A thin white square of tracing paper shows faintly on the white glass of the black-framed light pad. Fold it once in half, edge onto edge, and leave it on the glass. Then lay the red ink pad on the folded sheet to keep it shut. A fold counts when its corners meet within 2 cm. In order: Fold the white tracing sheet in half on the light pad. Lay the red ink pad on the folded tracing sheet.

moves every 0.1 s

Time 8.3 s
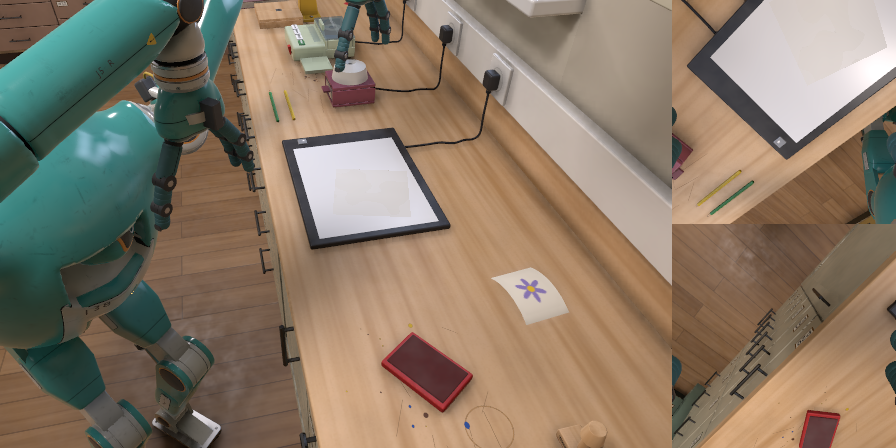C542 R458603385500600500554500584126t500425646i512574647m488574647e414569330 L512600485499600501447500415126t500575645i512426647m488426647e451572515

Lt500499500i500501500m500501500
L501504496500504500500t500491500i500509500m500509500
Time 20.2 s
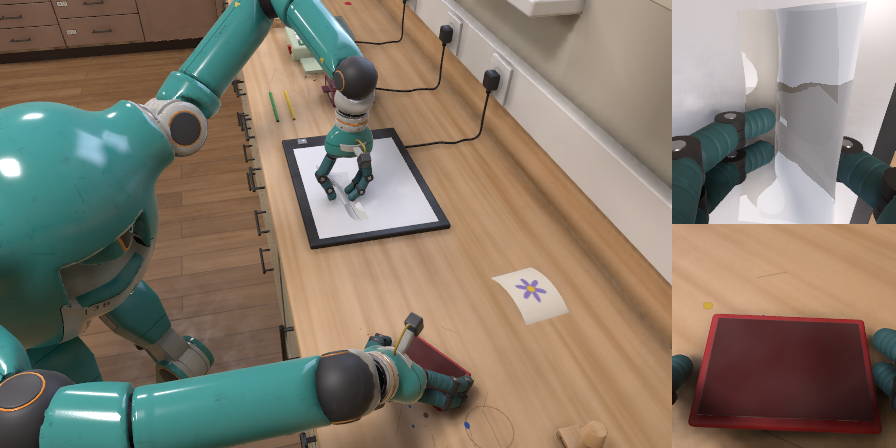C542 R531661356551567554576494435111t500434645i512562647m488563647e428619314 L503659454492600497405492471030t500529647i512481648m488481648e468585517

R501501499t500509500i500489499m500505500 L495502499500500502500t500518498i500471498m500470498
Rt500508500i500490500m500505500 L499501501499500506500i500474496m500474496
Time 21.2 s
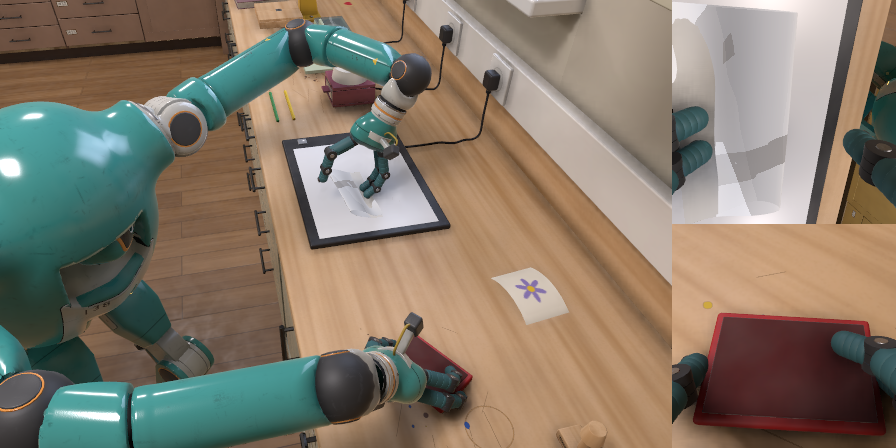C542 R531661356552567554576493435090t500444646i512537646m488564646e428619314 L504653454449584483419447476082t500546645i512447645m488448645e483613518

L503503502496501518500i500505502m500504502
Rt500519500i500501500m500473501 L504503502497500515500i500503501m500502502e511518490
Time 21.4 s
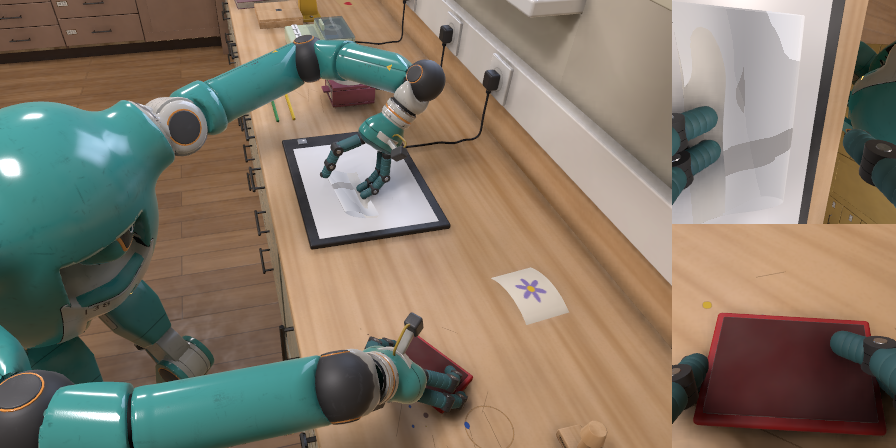C542 R531661356552567554576493435089t500444646i512537646m488564646e428619314 L505652454439577481426436478077t500547645i512452646m488453646e487620516

Rt500517500i500502500m500474501 L503503502498500512500i500501501m500500502e507510493
Rt500515500i500504500m500476501 L501502501499500507500i500499501
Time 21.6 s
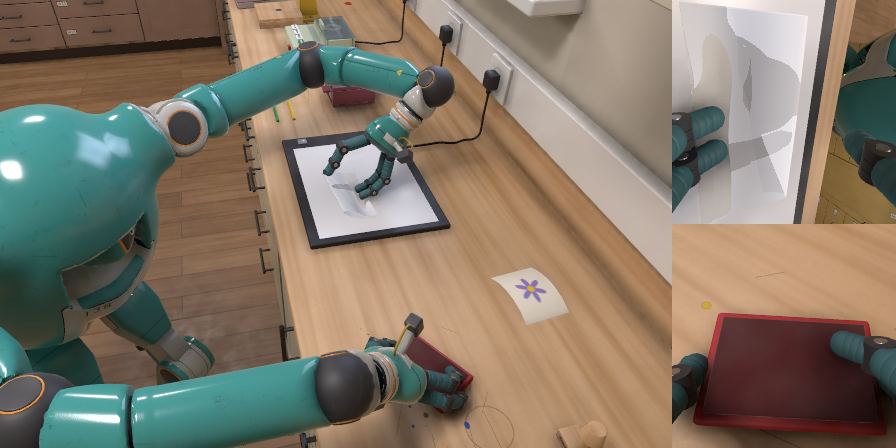C542 R531661356552567554576493435090t500444646i512537646m488565645e428620314 L506652455433571479432430480074t500547645i512455646m488456647e488622514

Rt500513501i500505501m500477502
Rt500512501m500478502
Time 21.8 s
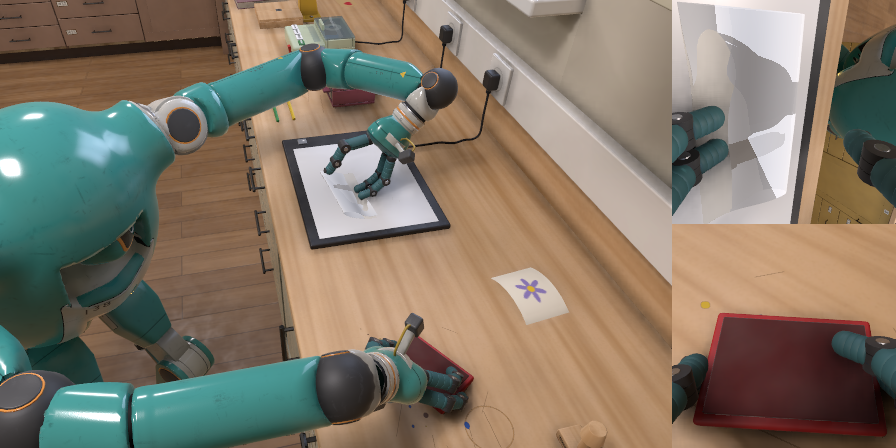C542 R532661356552567554576493435090t500444646i512538646m488565645e428619314 L506652454432570478433429480074t500547645i512456647m488456647e488622514

Rt500511501i500505501 Lm500496500
R500499501t500510500m500479502 Lm500495500
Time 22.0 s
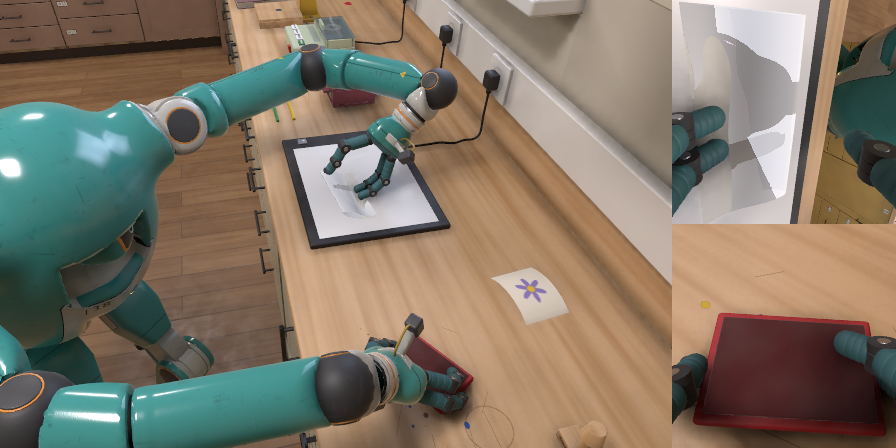C542 R531661356552567554576493435091t500443646i512539647m488565645e428619314 L506652454432570479433428480074t500547645i512456647m488456647e488622514

R500493501i500503500
R499484503t500511500i500502500m500478502 Li500497500
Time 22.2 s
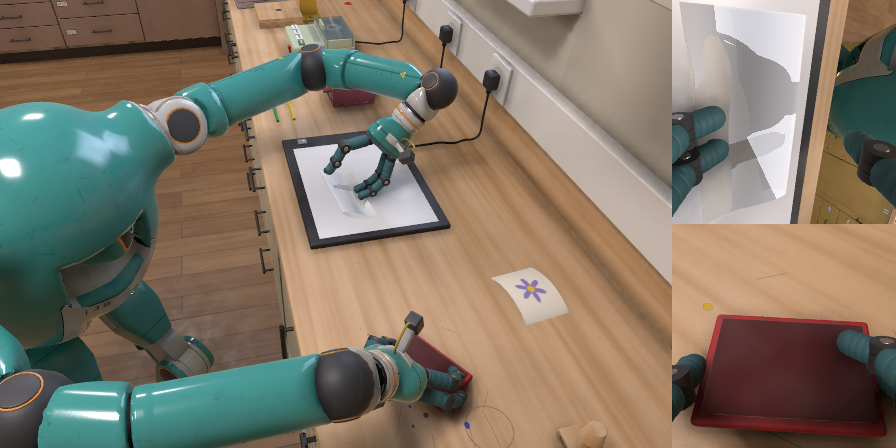C542 R531660356552567554576493435093t500442645i512541647m488564645e428619314 L506652454432570479433428480074t500547645i512456647m488457647e488622514

R495476511499501500500t500514501i500498500m500478502 Lm500494499
R489473522499503500500t500516501i500497500m500477502
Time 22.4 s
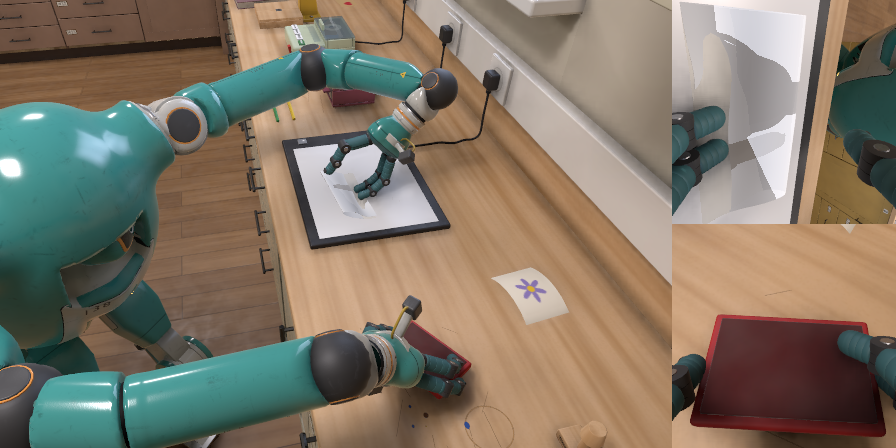C542 R530654359552567552575493435093t500442645i512541647m488563645e427615313 L506652454432570479433428480074t500547645i512456647m488456647e488622514

R483472532500504500500i500496500e489466496 Li500496499
R479474537500504500500t500516501e488463498 Lm500494499
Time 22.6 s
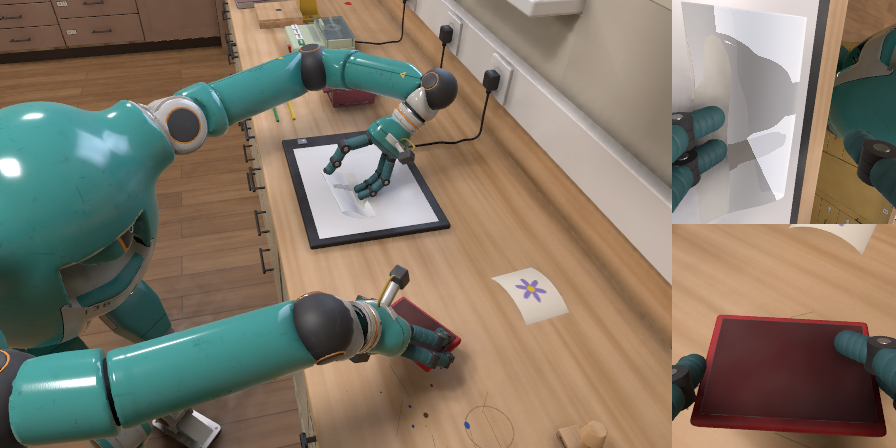C542 R526648366554567551573492432091t500443645i512539647m488564645e425608312 L506652454432570479433428480074t500547645i512455647m488455647e488622514

R477479541500505500500t500515501i500499500e491462504 Lm500494500
R476486545500506500500e493460511 L500503501m500493500
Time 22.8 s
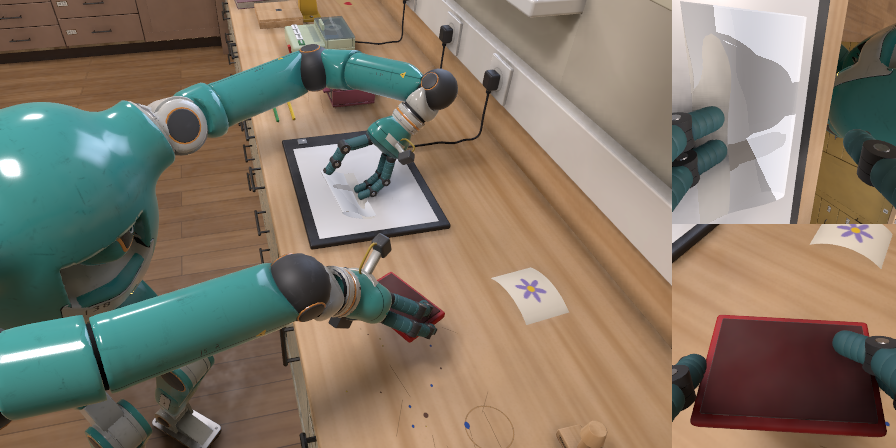C542 R521644375556567548570492429091t500443645i512538647m488564645e423600313 L506652454432570479433428480074t500547645i512455646m488456646e488622514

R476491547500507500500t500514501i500501500m500478502e495454521
R474497549500508501500t500513501 Li500496500
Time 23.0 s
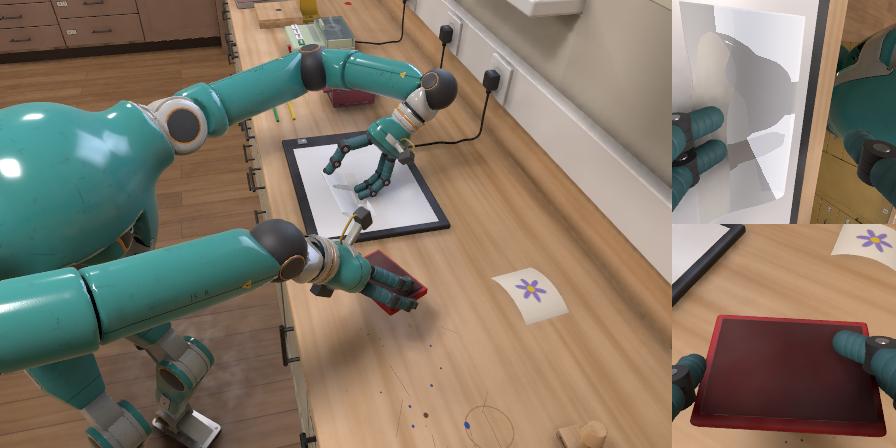C542 R516643386559567545566492426091t500442645i512538647m488564645e421590317 L506652454432570479433428480075t500547645i512455646m488455646e488622514

R474499549500509501500t500512501i500502500 Lm500493500
R475500547500508500500m500479502
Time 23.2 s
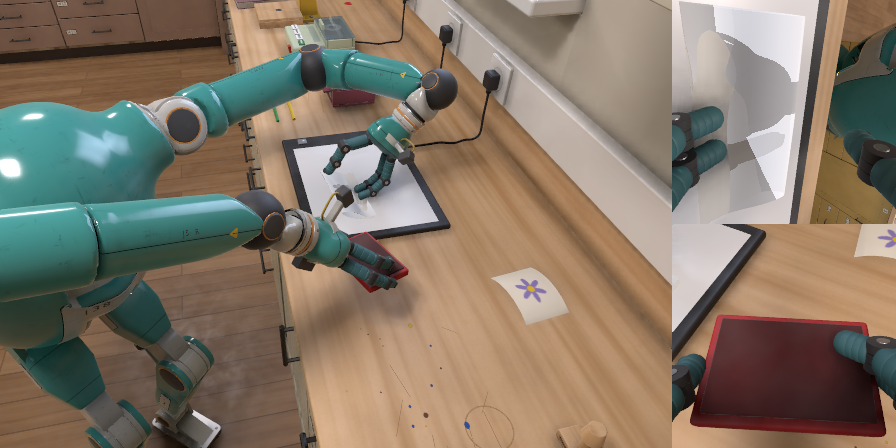C542 R511643396562567542561492422092t500442645i512539647m488563645e420578327 L506652454432570479433428480075t500547645i512455646m488455646e488622514

R479501538500507500500 Li500496501
R483501529500506501500e491469548 Lm500492500
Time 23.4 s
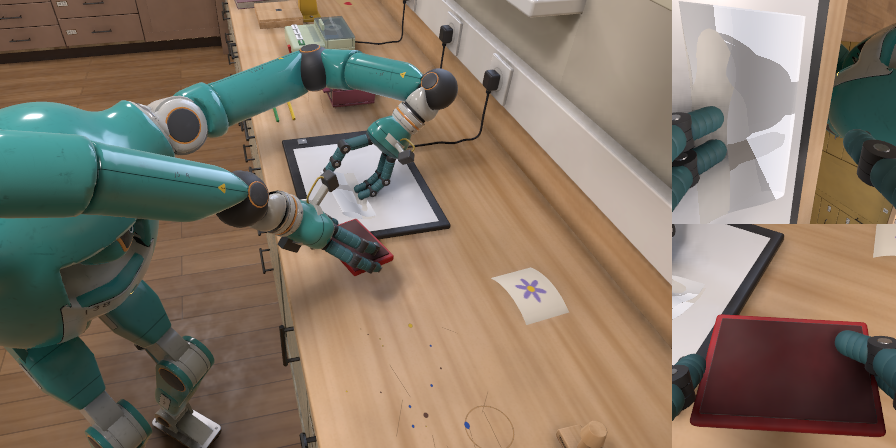C542 R506643404564567539558491419092t500442645i512540647m488563645e418567342 L506652454432570479433428480075t500547645i512455646m488455646e489622514

R486500525501505501500t500513501e498490521
R486501526501505501500e505503504 L500503500501500501500
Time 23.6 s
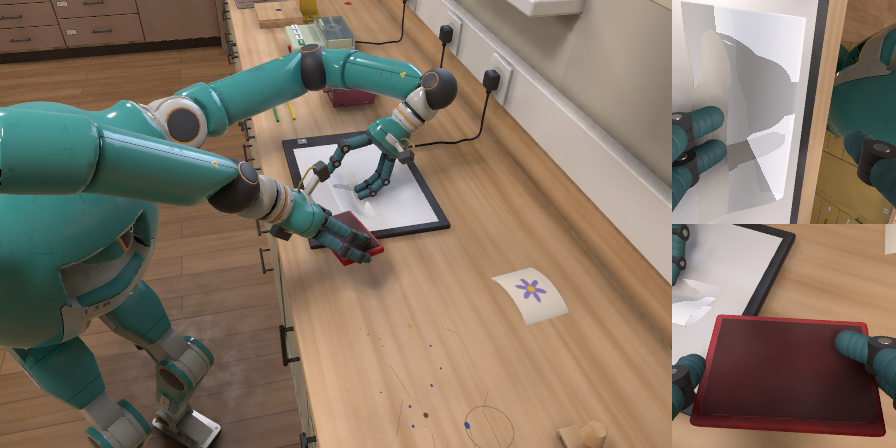C542 R503643409564567537555492417092t500442645i512540647m488563645e417564347 L506652454432570479433428480075t500547645i512455647m488455646e489622514

R482502534500507500500t500514501m500478502e511512500
R479502542500508500500e517518503
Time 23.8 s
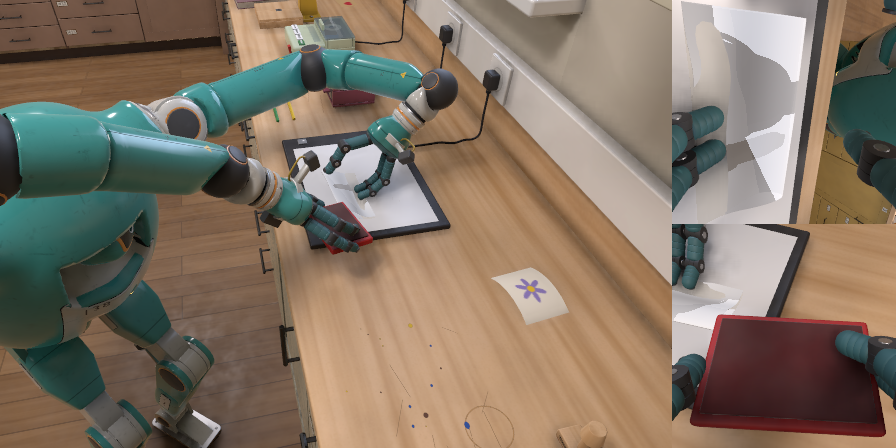C542 R499644417566567533551492414092t500442645i512540647m488563645e419566347 L506652454431569479433428480075t500547645i512455647m488455646e489622513

R478503543500507500500i500499500e521521508 L500504501
R479505541500506500500e523525512 Li500496500
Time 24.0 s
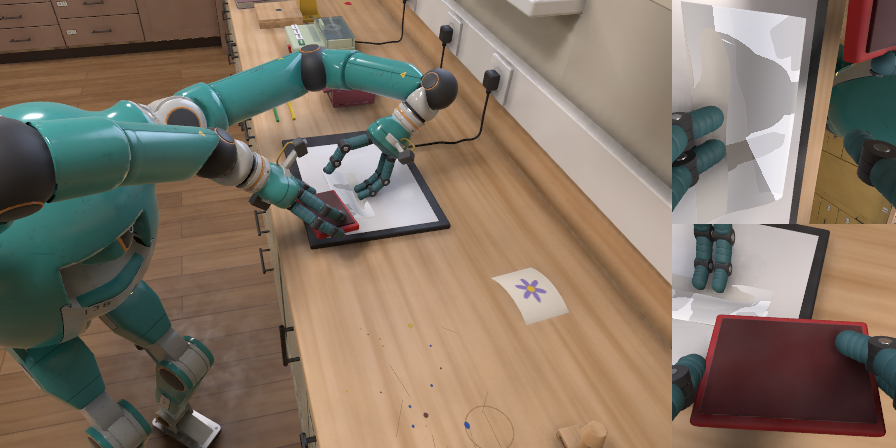C542 R495644426568567530546492412092t500442645i512540647m488563645e424570349 L506652454431569479433428480075t500547645i512455647m488455647e489622513

R480508540500505500500e529538511
R480509539500505500500e534552511
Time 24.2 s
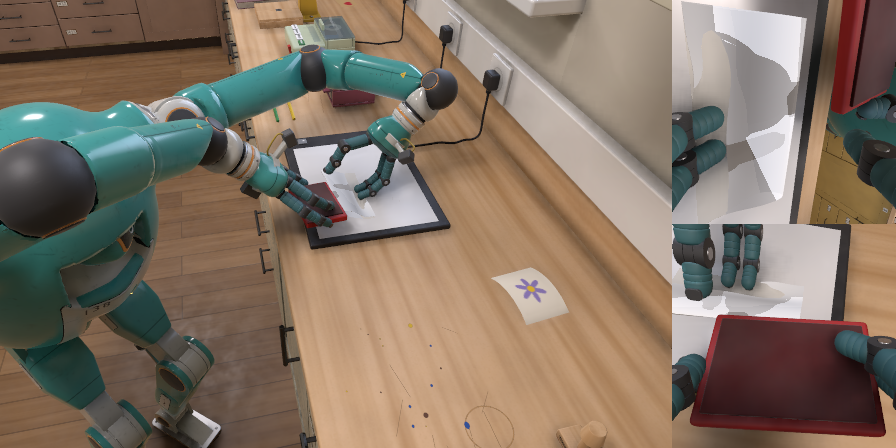C542 R490646435569567527543492410092t500442645i512539647m488563645e430578351 L506652454431570479433428480075t500547645i512455647m488455646e489623513

R481508536501506500500e532556517 Lm500492500
R482507534501506500500e526554524
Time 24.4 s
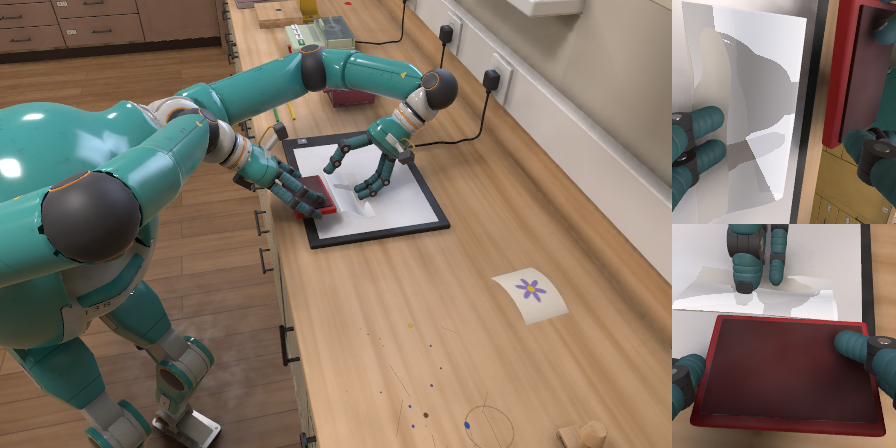C542 R486648442570567524538493408092t500442645i512539647m488563645e437590355 L506652454431570479433428480075t500547645i512455647m488455646e489622514

R486505527500504500500e517542524
R491504518500503499500e509527520
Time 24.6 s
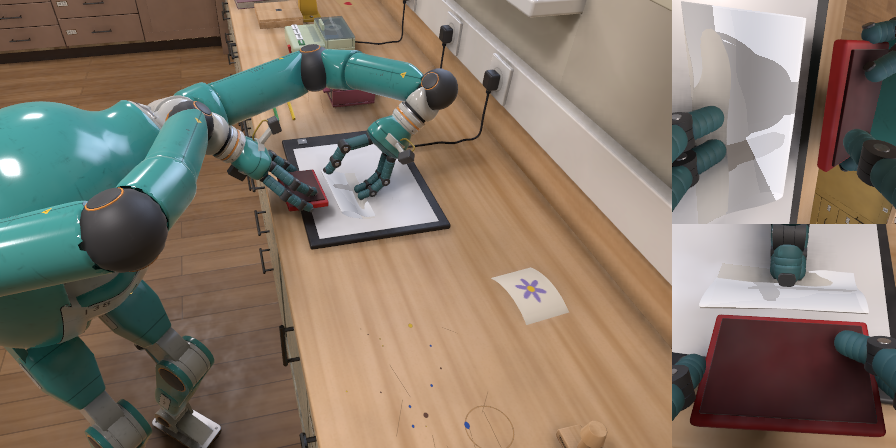C542 R484648447570567522536493407092t500442645i512539647m488563645e441599360 L506652454431570479433428480075t500547645i512455647m488455646e489622513

R495502509e504513510 Li500495499
Rt500513501i500501500
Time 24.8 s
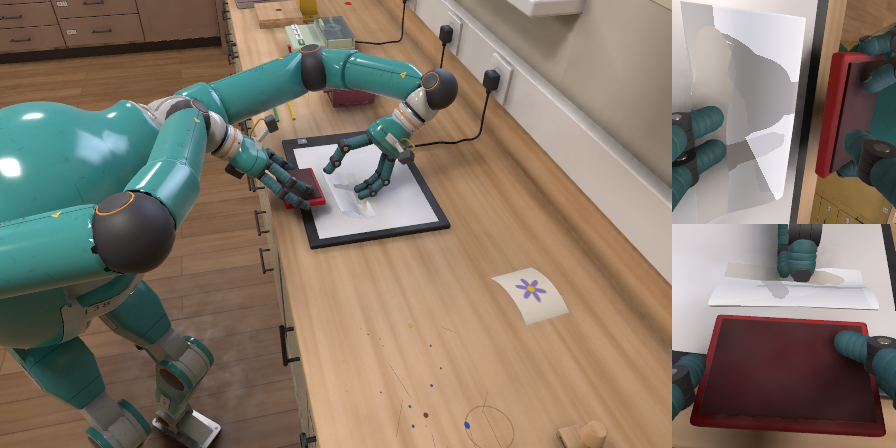C542 R483649449571567521535493407092t500442645i512539647m488563645e442603362 L506652454431569479433428480075t500547645i512454647m488455647e489622513

hold
hold
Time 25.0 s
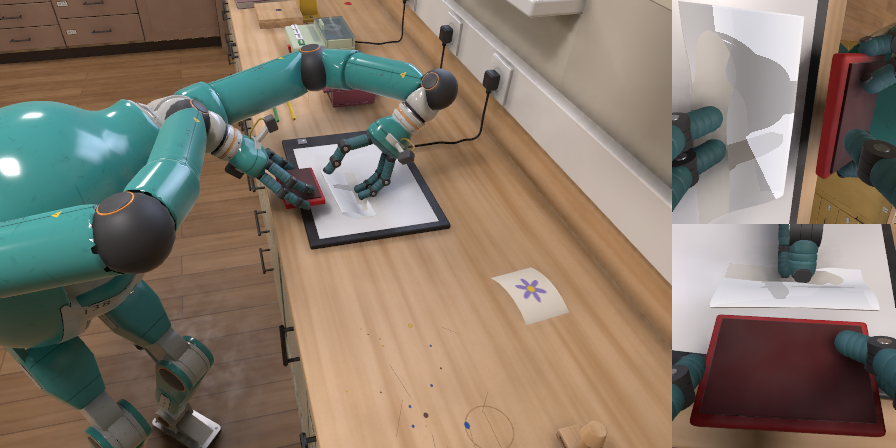C542 R483649449571567521535493407092t500442645i512540647m488563645e442603362 L506652454431569479433428480075t500547645i512454646m488455646e489622514

Li500496500m500491500
hold
R504501502
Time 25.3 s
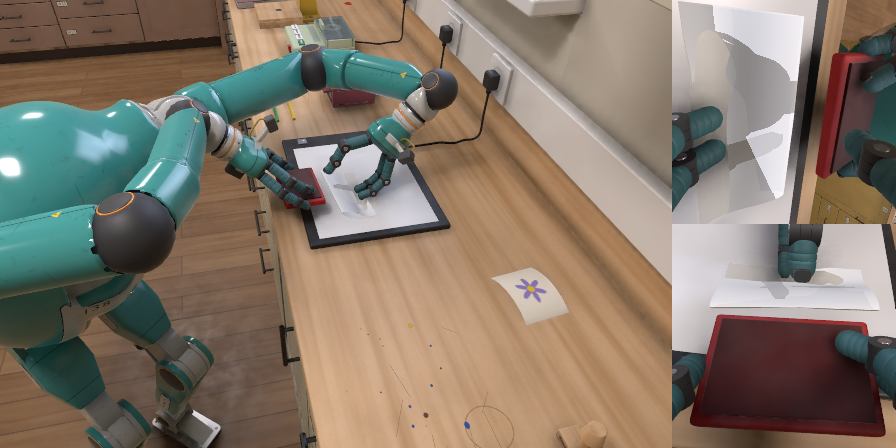C542 R483649449571567522535493407092t500442645i512540647m488563645e442603362 L506652454431570479433428480075t500547645i512454646m488455646e489622513

R512502504e503514503
R519503506e505524505
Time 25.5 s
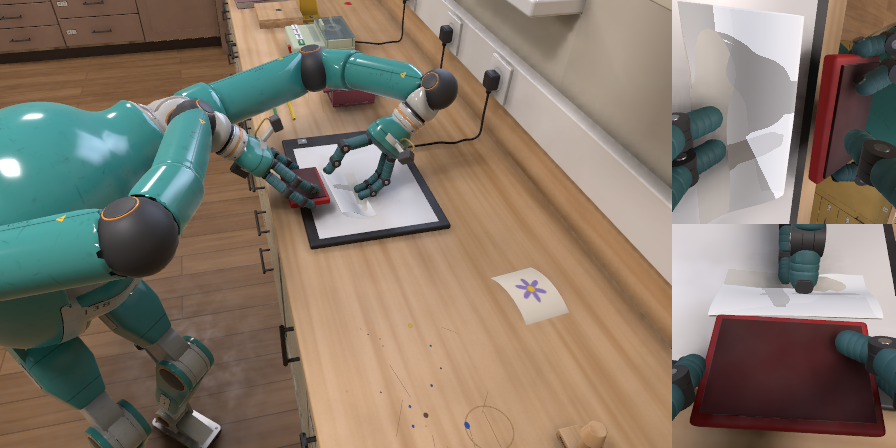C542 R485649450571567522535493407092t500442645i512540647m488563645e442605363 L506652454431570479433428480075t500547645i512454646m488455646e489623513

R523504507e505525507 Li500496501
R524504508e503520510
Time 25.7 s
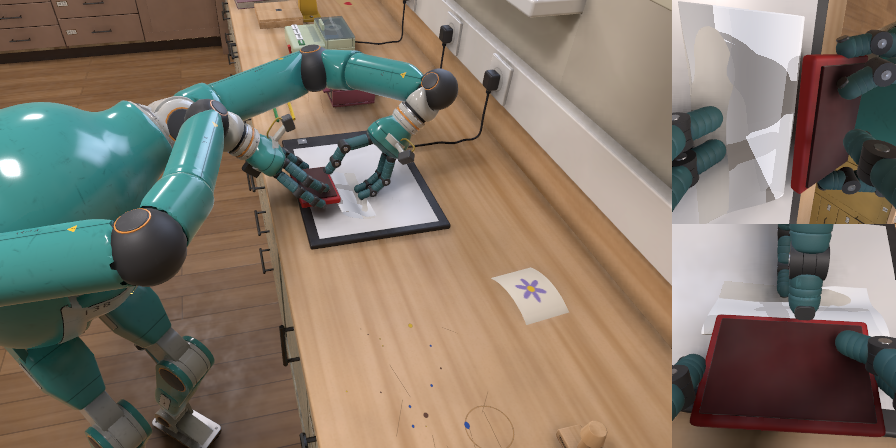C542 R491650451571567521535493407092t500442645i512540647m488563645e443610364 L506652454431570479433428480075t500547645i512454646m488455647e489623513

R525506508t500514501i500499500m500477502e502513511
R522506507e501507509 Le500499501
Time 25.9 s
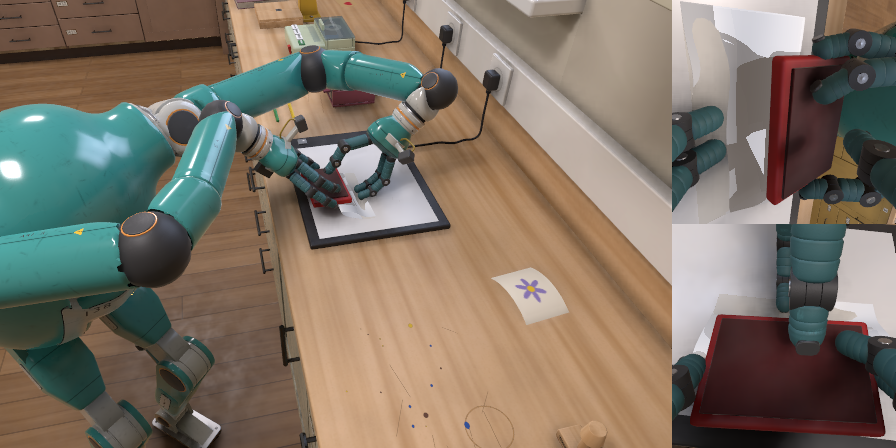C542 R496652453571567521535493407092t500442645i512540647m488563645e444614367 L506652454431570479433428480074t500547645i512455647m488455647e489623513

R515506505
R509506503 L500502500
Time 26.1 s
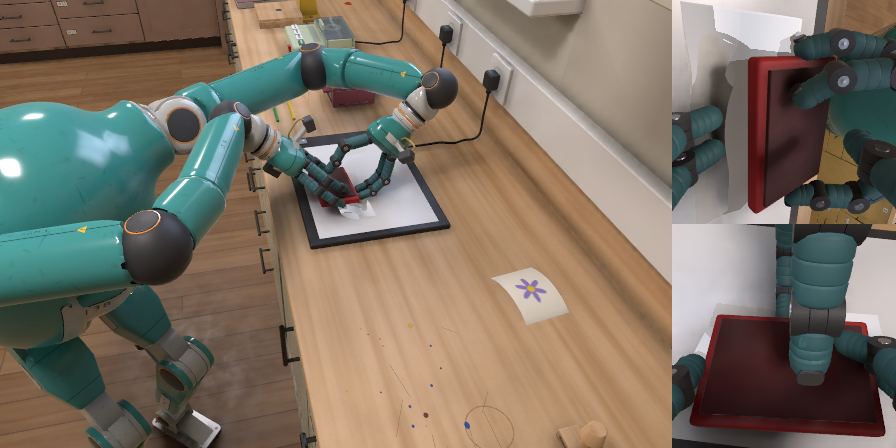C542 R499653454571567521535492407092t500442645i512539647m488563645e444614368 L506652455431570479433428480076t500547645i512454647m488454647e488622514

R503509501 L500500501
R501505501 L502497501m500492500e498491500
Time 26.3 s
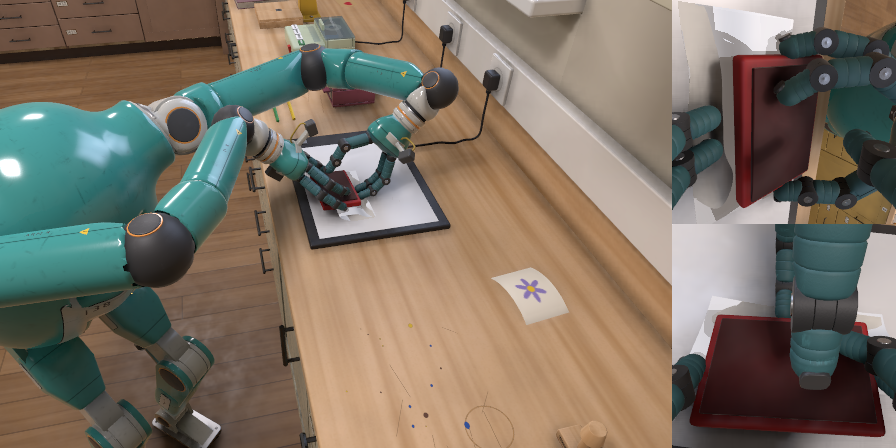C542 R500655454571567521535492407092t500442645i512539647m488563645e444616369 L506651455431569479433428480078t500547645i512452647m488452647e489622513

R501504501 L505493502501499499500e500485498
R504502501t500513501 L509491503501499497500i500502499m500495500e499485498
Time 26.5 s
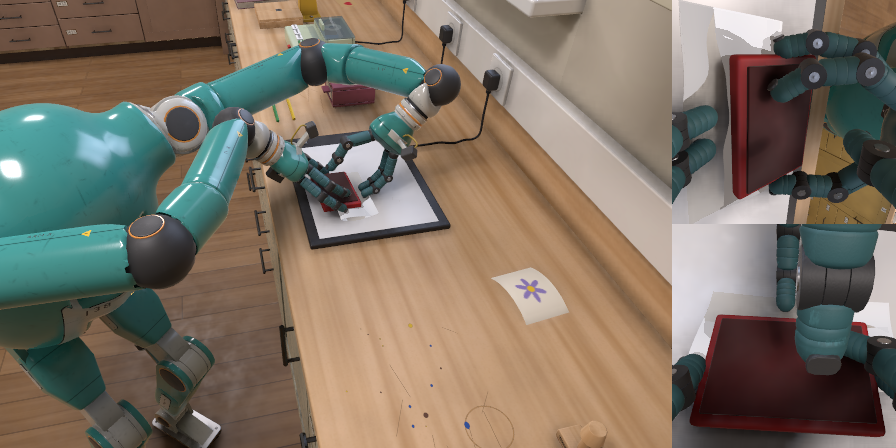C542 R500655454571567521535492407092t500442645i512539647m488563645e444617369 L507649455432570479433429479080t500547645i512451647m488447647e489619513

R507501502 L512492505502500495500i500503499m500502500e501484496
R509502502 L513494505502500494500m500507500e501487496
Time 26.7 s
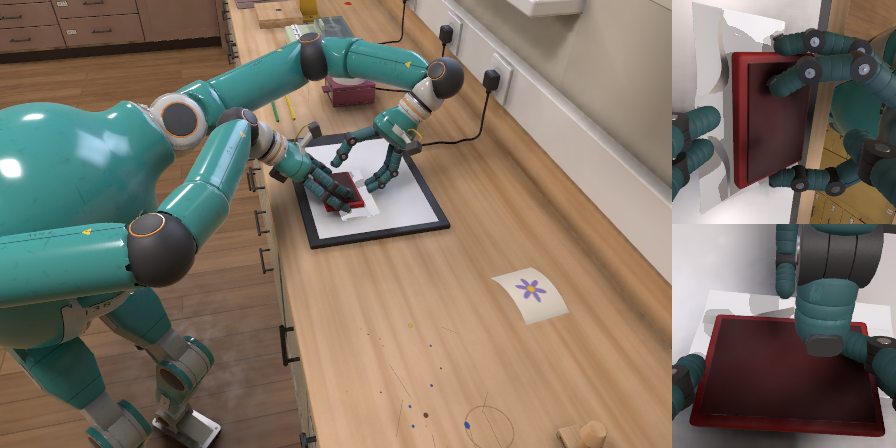C542 R502656455571567521535492407092t500442645i512539647m488563645e444617370 L510648456435573480430432478079t500546645i512453646m488448647e489616512

R510501503 L513495504502500494500i500502500e501489496
R509503503 L510498503502500495500m500505500e501494497
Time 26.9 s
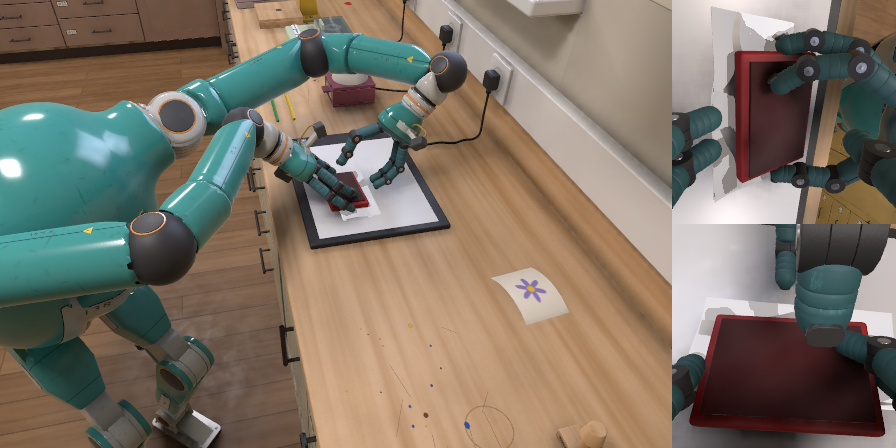C542 R504656456571567521535493407092t500442645i512539647m488563645e444617371 L513647457438576481427435478076t500546645i512454646m488453647e489613511

R508503503 Le500496499
R506504502
